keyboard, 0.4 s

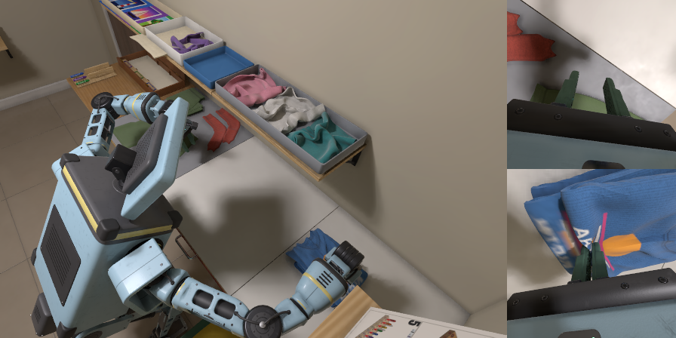R 334 994 398, 16 97 18, -64 -3 77, 4. L -264 950 965, 25 97 3, -49 15 -86, 40. Base. Camera 1831, 3 75 66, 100 -3 0

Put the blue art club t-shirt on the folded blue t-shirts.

R> d19 f4 s22 k2 l1 x2
